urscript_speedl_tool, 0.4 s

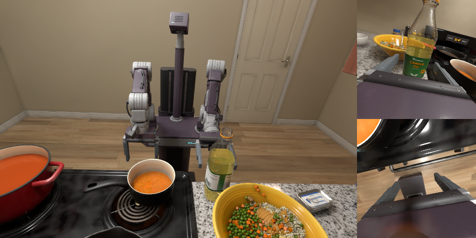R -130 532 619, 0 100 0, -100 0 -2, 110. L 158 441 495, -2 17 -99, -100 1 2, 110. Camera 545, 2 47 88, 100 -5 0

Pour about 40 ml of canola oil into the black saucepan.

speedl(in_tool([-0.001, 0.000, -0.001, 0.00, 0.00, 0.00]), a=5) # right
rq_move(0) # right
speedl(in_tool([0.066, -0.006, -0.118, 0.00, 0.00, 0.00]), a=5) # left
rq_move(0) # left
